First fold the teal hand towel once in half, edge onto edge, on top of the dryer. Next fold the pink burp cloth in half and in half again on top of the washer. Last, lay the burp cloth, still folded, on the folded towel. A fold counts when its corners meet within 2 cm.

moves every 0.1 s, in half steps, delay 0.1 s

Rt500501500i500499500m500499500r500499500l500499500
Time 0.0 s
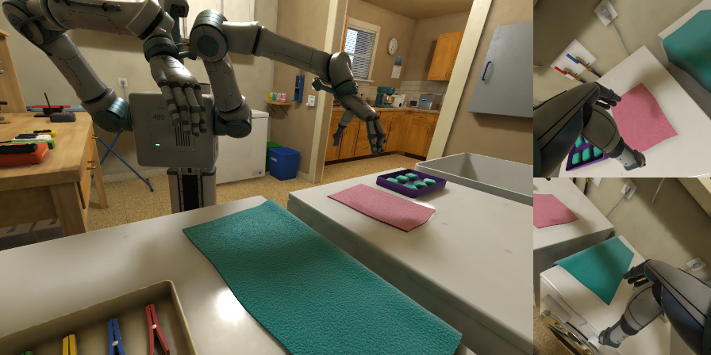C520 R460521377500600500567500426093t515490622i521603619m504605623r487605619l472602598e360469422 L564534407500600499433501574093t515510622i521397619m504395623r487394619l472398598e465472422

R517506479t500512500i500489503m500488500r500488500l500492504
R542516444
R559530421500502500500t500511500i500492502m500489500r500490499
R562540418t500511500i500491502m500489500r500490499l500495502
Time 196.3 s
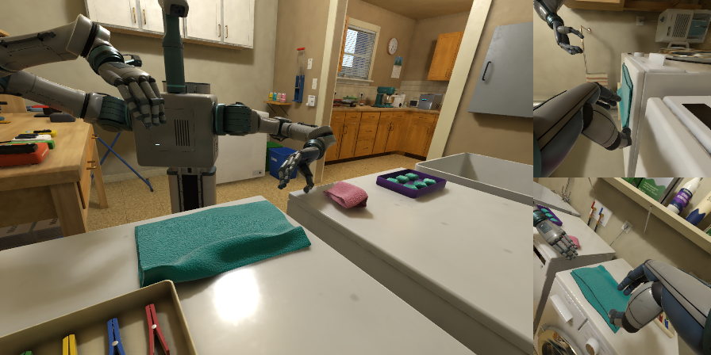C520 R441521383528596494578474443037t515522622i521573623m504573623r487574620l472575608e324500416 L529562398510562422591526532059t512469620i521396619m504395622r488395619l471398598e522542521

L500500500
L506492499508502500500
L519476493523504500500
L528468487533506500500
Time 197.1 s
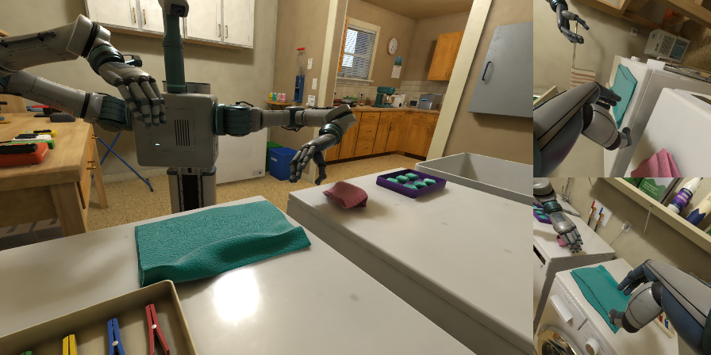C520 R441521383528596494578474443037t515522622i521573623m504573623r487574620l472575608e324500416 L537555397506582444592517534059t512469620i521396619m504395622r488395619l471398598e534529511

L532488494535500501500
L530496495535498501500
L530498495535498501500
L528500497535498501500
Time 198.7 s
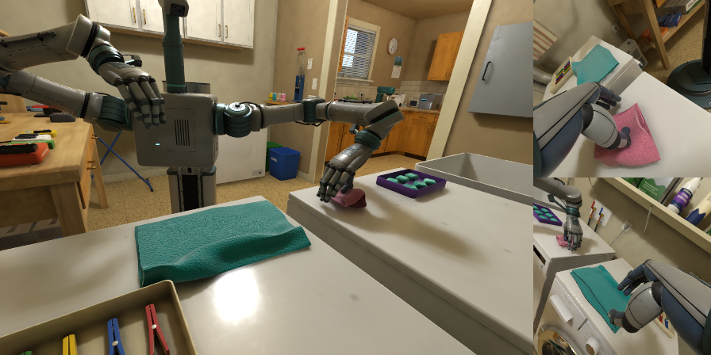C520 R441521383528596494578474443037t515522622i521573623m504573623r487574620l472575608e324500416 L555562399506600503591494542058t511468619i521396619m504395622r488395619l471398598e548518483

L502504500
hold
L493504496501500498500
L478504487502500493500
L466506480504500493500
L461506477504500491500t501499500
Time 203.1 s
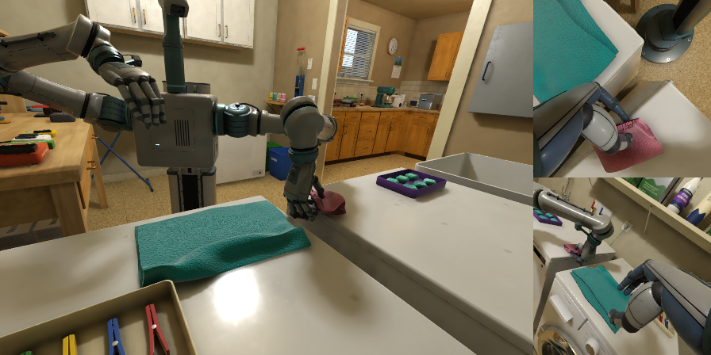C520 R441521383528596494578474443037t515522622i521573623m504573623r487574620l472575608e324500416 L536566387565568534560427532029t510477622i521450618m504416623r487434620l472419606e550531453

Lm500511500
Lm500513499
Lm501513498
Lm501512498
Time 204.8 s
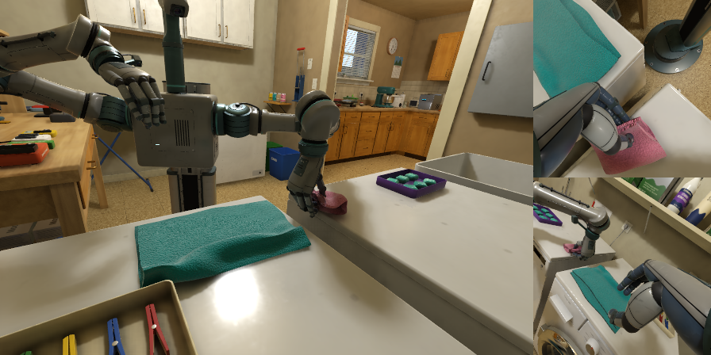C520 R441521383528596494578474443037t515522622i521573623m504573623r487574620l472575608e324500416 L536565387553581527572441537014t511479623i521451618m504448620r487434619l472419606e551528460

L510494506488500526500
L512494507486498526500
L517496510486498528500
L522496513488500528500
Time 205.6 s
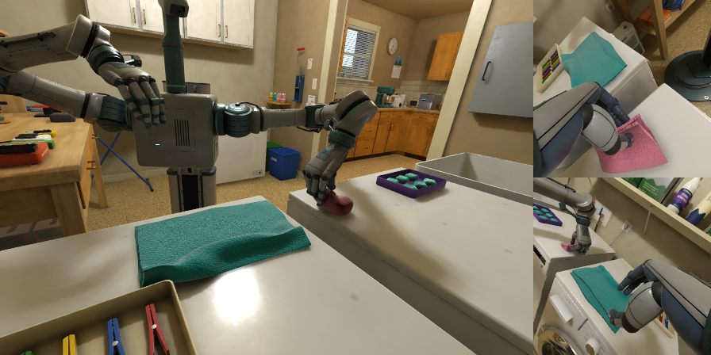C520 R441521383528596494578474443037t515522622i521573623m504573623r487574620l472575608e324500416 L541562390519598510587479545013t510478623i521451618m505449619r487434619l472419606e550523477

L516502508497500511500
L505502505499500504500
hold
hold
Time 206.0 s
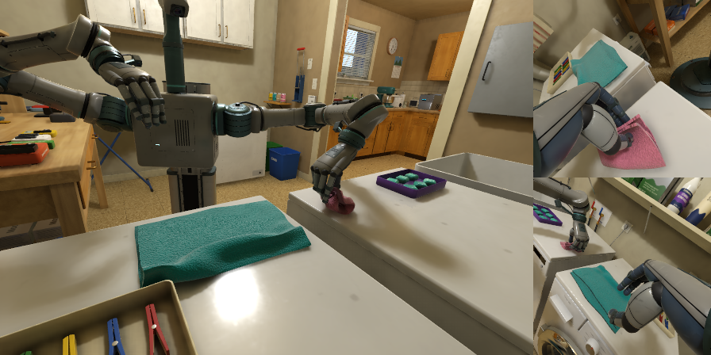C520 R441521383528596494578474443037t515522622i521573623m504573623r487574620l472575608e324500416 L544562392511599506588488546012t510478622i521452618m505449620r487434619l472419606e549523480

Li500499501m499491503r500492500l500493498
Li500485504m500491501r501486501l500490497
Li500484504m500490501r501483502l500490497
Li499483504m500488502r501483500l500492497
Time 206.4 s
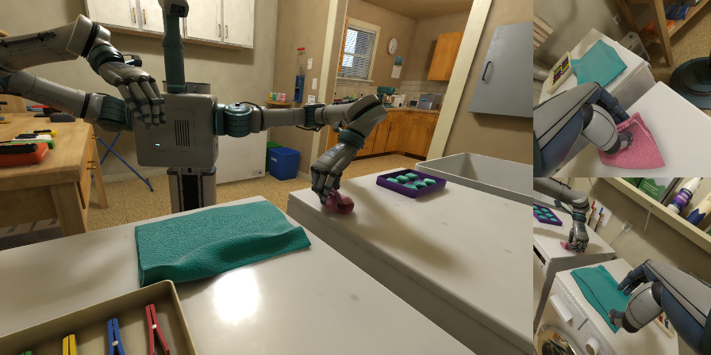C520 R441521383528596494578474443037t515522622i521573623m504573623r487574620l472575608e324500416 L544562392511599506588488546018t511475622i521443621m504441622r488424620l472411604e549523480

Li500483502m500487502r500484499
Li500483501m500486502r499488498
Li500483500m500487501
Li500483499m500487501
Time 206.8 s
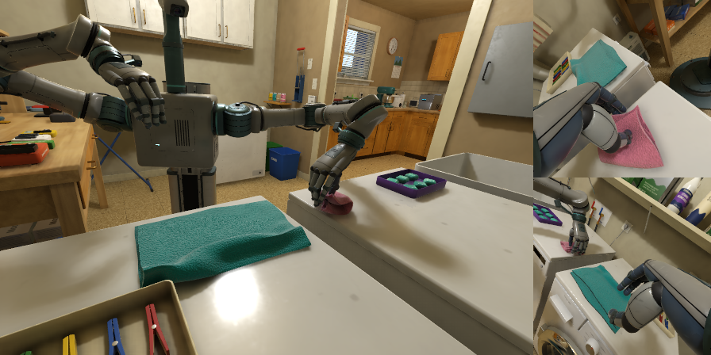C520 R441521383528596494578474443037t515522622i521573623m504573623r487574620l472575608e324500416 L544562392511599506588488546034t511472622i521422623m504425624r488406620l472405602e549523480

Li500487499m500487500
Li501491499m500488499
Lm500490498
Lm500494499
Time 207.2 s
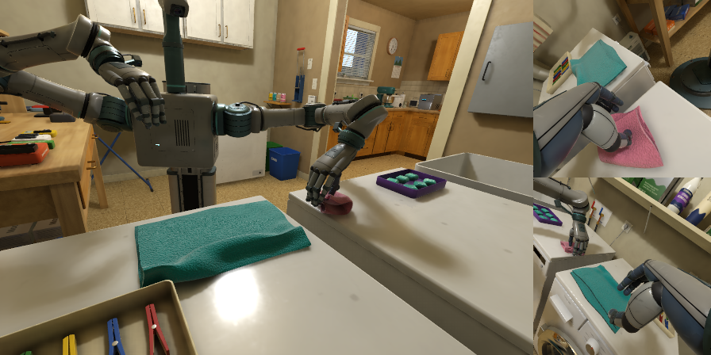C520 R441521383528596494578474443037t515522622i521573623m504573623r487574620l472575608e324500416 L544562392511599506588488546050t511472622i521406622m504409624r487404619l472405602e549523480

L502502500
L506502500499498502500
L511504503
L518504508499500504500t500499500
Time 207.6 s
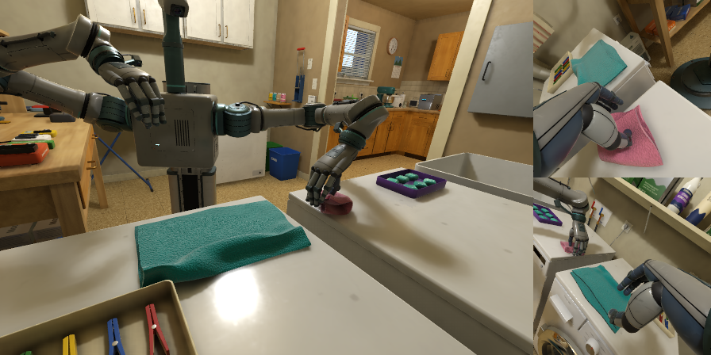C520 R441521383528596494578474443037t515522622i521573623m504573623r487574620l472575608e324500416 L545562392510599505588489547051t512471621i521405622m504405623r487404619l472405602e549523480

L521502511497500505500
L524500513497500505500t500501500
L522500513499500504500
L515494509
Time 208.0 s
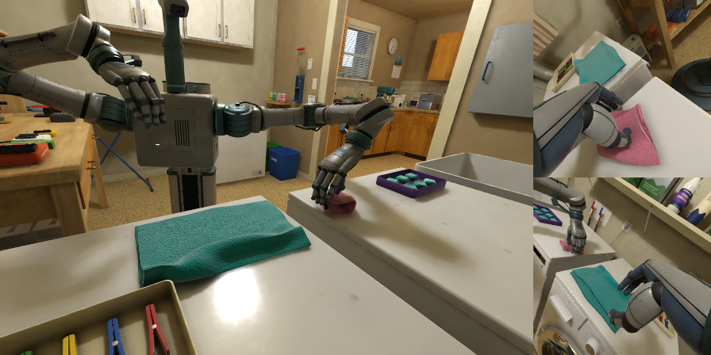C520 R441521383528596494578474443037t515522622i521573623m504573623r487574620l472575608e324500416 L549562395507600504588492547049t512469621i521405622m504405623r487404619l472405602e548523482

L507484502
L504472499499500502500
L503466497
L503466497499500502500
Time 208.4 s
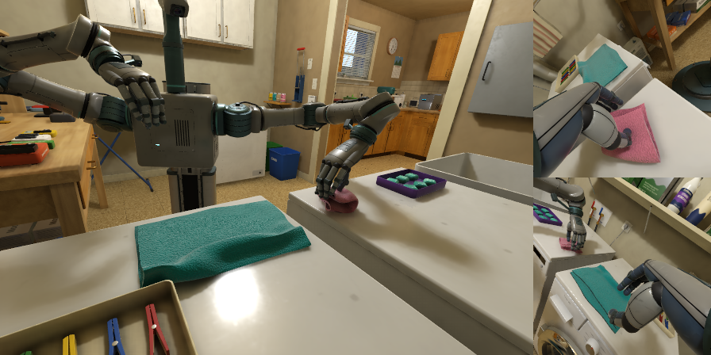C520 R441521383528596494578474443037t515522622i521573623m504573623r487574620l472575608e324500416 L551558396505600503588494547051t512471621i521405622m504405623r487404619l472405602e548523482

L501468498499500504500
L501480498
hold
hold
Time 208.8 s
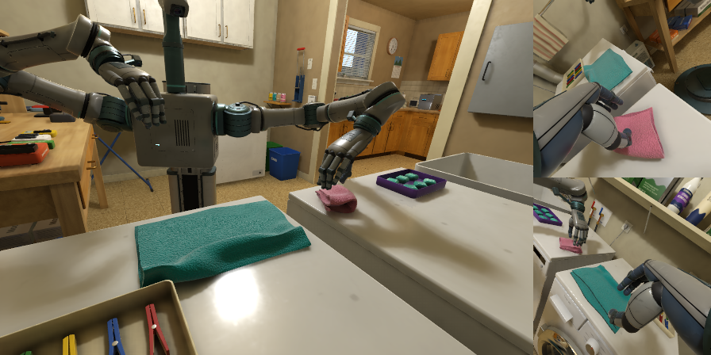C520 R441521383528596494578474443037t515522622i521573623m504573623r487574620l472575608e324500416 L551553395503600502588496547051t512471621i521405622m504405623r487404619l472405602e549523481

hold
L493508498500512500500
L486516495500522498500
L486524493500522498500
L491528496500516498500
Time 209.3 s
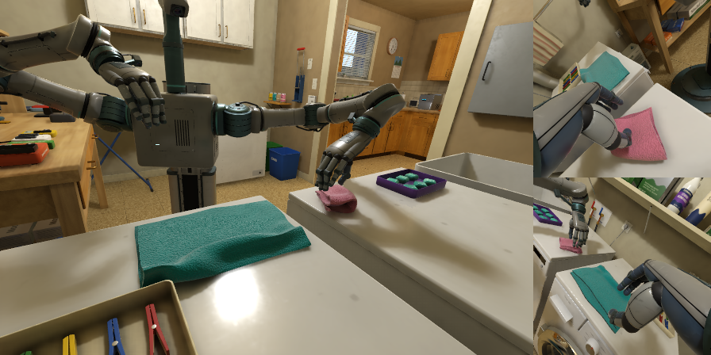C520 R441521383528596494578474443037t515522622i521573623m504573623r487574620l472575608e324500416 L550554395503600502591496541051t512471621i521405622m504405623r487404619l472405602e549523479

L496528499500510498500
L498526500501506498500
L498524500501504498500
L498518499
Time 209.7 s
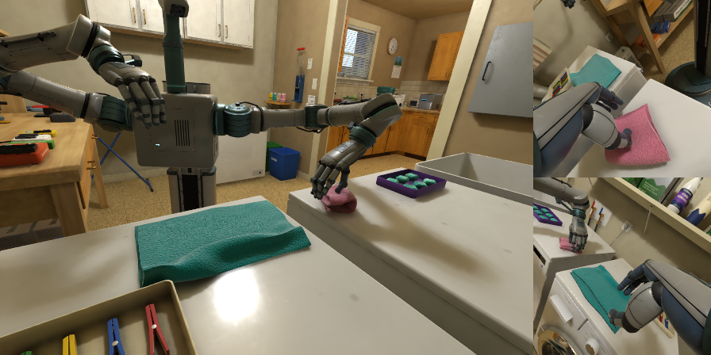C520 R441521383528596494578474443037t515522622i521573623m504573623r487574620l472575608e324500416 L549559394505600501595495531051t512471621i521405622m504405623r487404619l472405602e550524477

L498510500500500498500
L500504500
hold
hold
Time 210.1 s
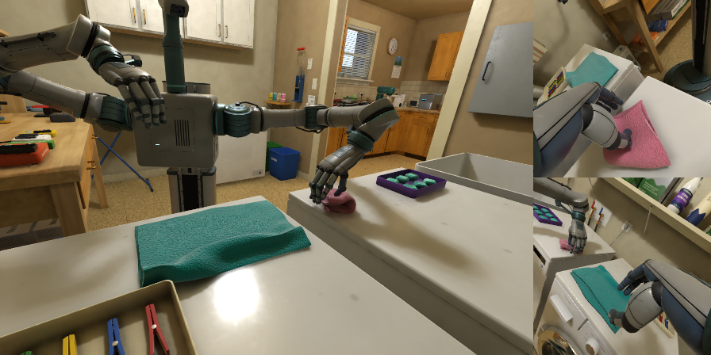C520 R441521383528596494578474443037t515522622i521573623m504573623r487574620l472575608e324500416 L548562394507600502595493530052t511472621i521405622m504405623r487404619l472405602e549524478

L488504493502500493500
L473504484505500486500
L466504480507500480500
L466506480508500475500
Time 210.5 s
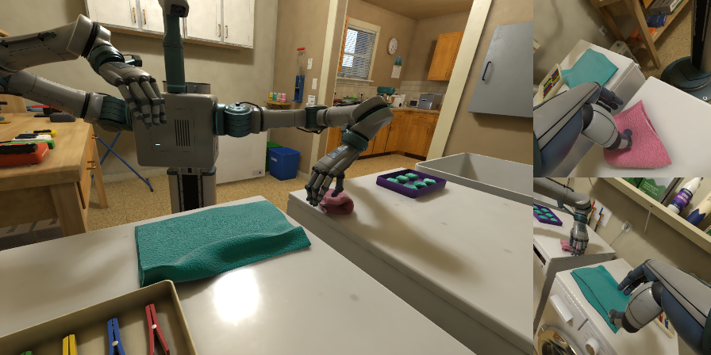C520 R441521383528596494578474443037t515522622i521573623m504573623r487574620l472575608e324500416 L545563392514599504594485530052t512472621i521405622m504405623r487404619l472405602e550524476

L471508483508500473500
L476508485508500473500
L478506487509500471500
L478508487509500471500
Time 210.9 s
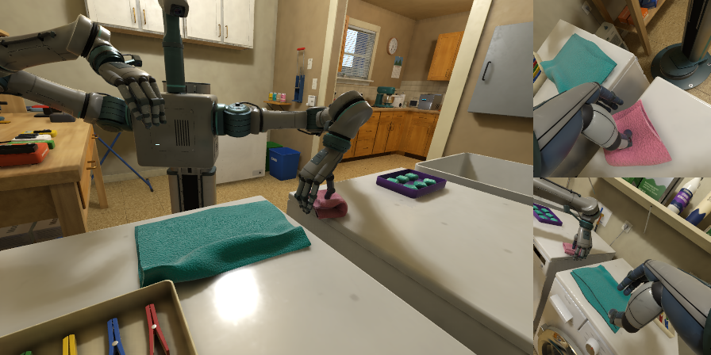C520 R441521383528596494578474443037t515522622i521573623m504573623r487574620l472575608e324500416 L540564389531595510590467529053t512473621i521405622m504405623r487404619l472405602e551525470

L481508488509500471500
L481508490509500471500
L485506491507500471500
L488506493507500471500
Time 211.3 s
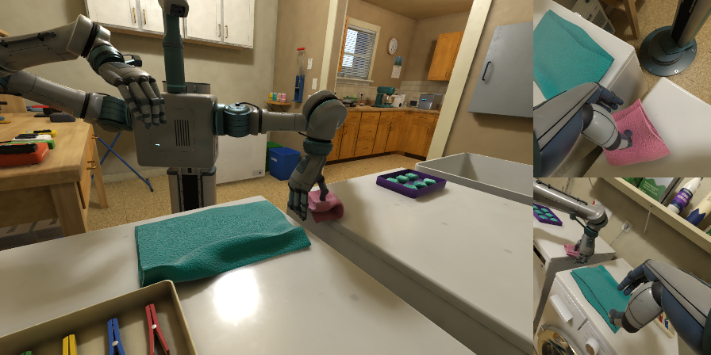C520 R441521383528596494578474443037t515522622i521573623m504573623r487574620l472575608e324500416 L536565386553583518579444526053t512473621i521405622m504405623r487404619l472405602e551527462

L490508494509500471500
L493508496508500473500
L495506497504500484500
Lm499495499
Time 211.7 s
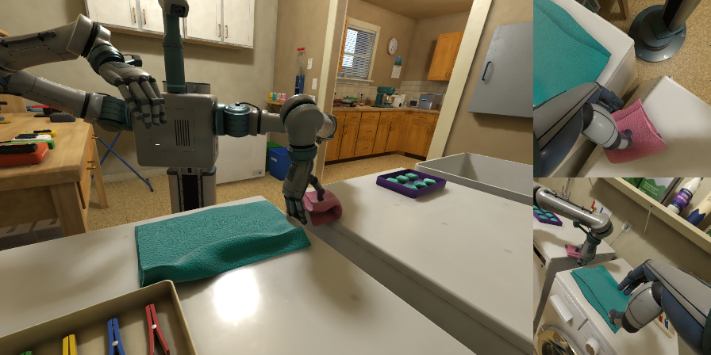C520 R441521384528596494578474443037t515522622i521573623m504573623r487574620l472575608e324500416 L535566385569569523566428522051t512473621i521405622m505408624r487404619l472405602e550529454

Lm498492498
Lm497490497
L496502499m497490497
L496500499500498506500m497489497
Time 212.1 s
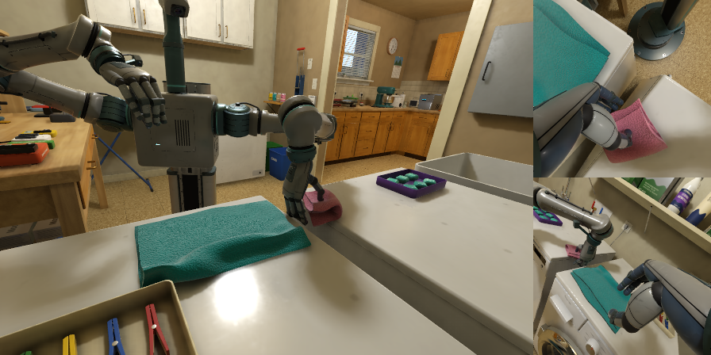C520 R441521384528596494578474443037t515522622i521573623m504573623r487574620l472575608e324500416 L536566386569569523565427522051t512472621i521405622m504406623r487404619l472405602e550529454

L493498498499498513500m497489497
L491496496499498511500m498490498
Lm499491499
Lm500492499
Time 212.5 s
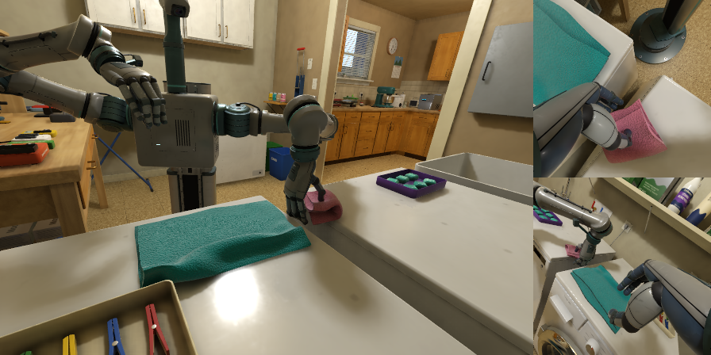C520 R441521384528596494578474443037t515522622i521573623m504573623r487574620l472575608e324500416 L536566386566572523568430523052t511472621i521405622m503404622r487404619l472405602e550529455

Lm501495500
Lm501498499
Li500507501m501510499r500511500l500509504
Li500517502m500513499r500517501l498515505
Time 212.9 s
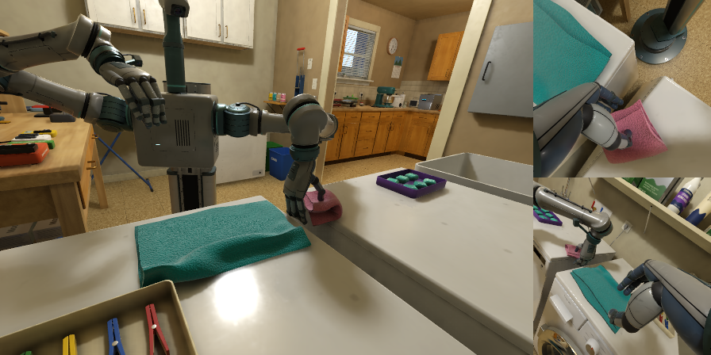C520 R441521383528596494578474443037t515522622i521573623m504573623r487574620l472575608e324500416 L536566386565572523568431523053t511473621i521405622m504404623r487405619l472405602e550529455

Li502513502m500510500r497512502l497515505
Li501517500m500506499r498511501l499515503
Li500517499m500505499r499511501l502513501
Li499517498r501512500
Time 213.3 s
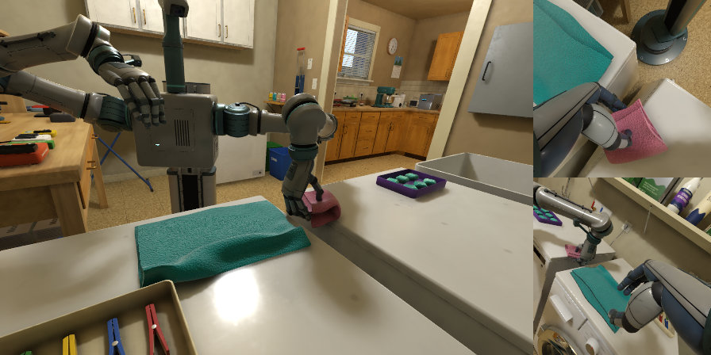C520 R441521383528596494578474443037t515522622i521573623m504573623r487574620l472575608e324500416 L535566385565573523569431523039t511472621i523421624m504416623r485420621l470422607e550529454

Li499517497r501512499l502506500
Lt500499500i499516496r501512498
Lt500499500i499516495r502512498
Li499515494r502511498
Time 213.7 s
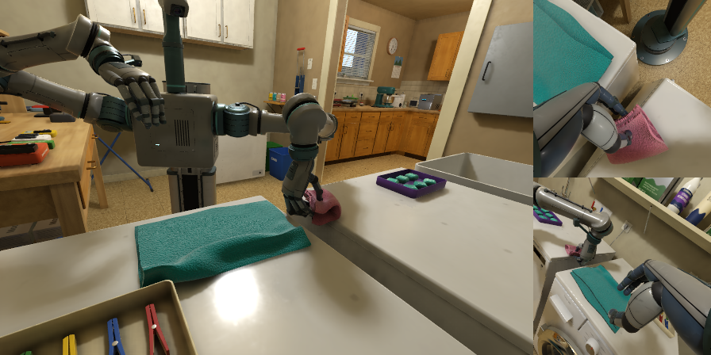C520 R441521383528596494578474443037t515522622i521573623m504573623r487574620l472575608e324500416 L535566385565573523569431523027t511474622i522444621m505420622r486436620l472432608e550529455

Lr501510498
hold
hold
hold
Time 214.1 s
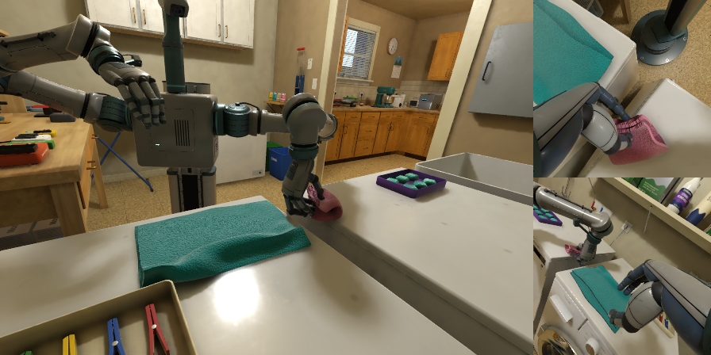C520 R441521383528596494578474443037t515522622i521573623m504573623r487574620l472575608e324500416 L535566385565573523569431523027t510477622i522451618m505420622r487447618l472433608e550529455

Lm500504501r500494501l500495500
Lm499507502r501492500l501485498
Lm499510500r502489502l501485498
Lm499511499r501487502l500485497
Lm500512498r500486502l499490497
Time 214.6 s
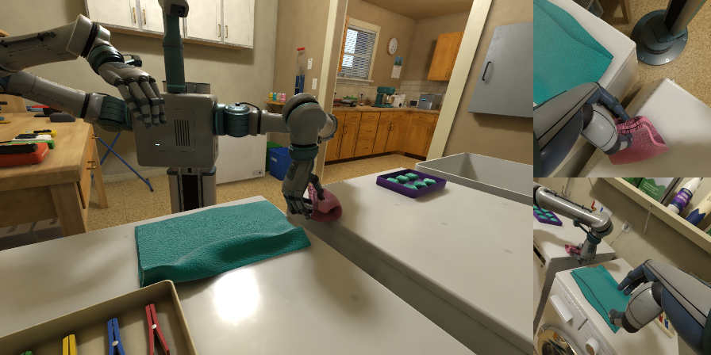C520 R441521383528596494578474443037t515522622i521573623m504573623r487574620l472575608e324500416 L535566385565573523569431523023t510477622i522451618m504428623r489437619l473419606e550529455

Lm501512498r499487501l499492498
Lm501511497r499488500
Lm501512496r499488500l500499500
Lm500511496r500488499l500499500
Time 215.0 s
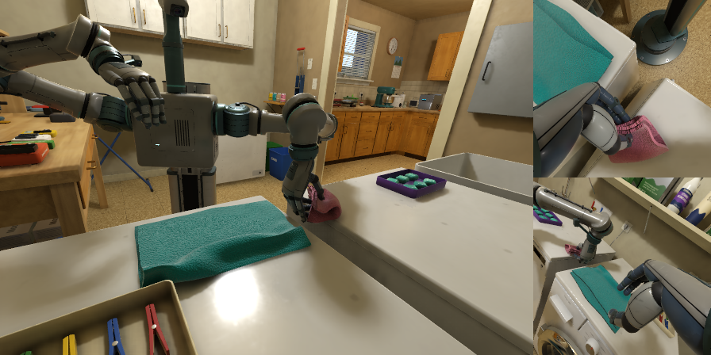C520 R441521383528596494578474443037t515522622i521573623m504573623r487574620l472575608e324500416 L535566385565573523569431523017t510477622i522451618m504441620r488424621l472409604e550529455

Lm500511496r500488499
hold
Lm501509496
hold
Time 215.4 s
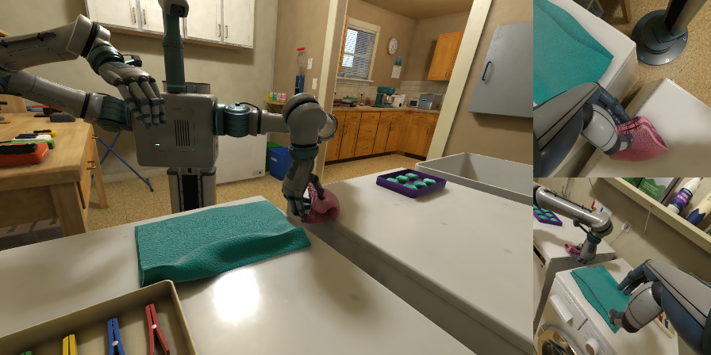C520 R441521383528596494578474443037t515522622i521573623m504573623r487574620l472575608e324500416 L535566385565573523569431523014t510478623i522451618m503446619r489419620l472409604e550529455

hold
hold
L506500500497490505500
L513500503494478510500
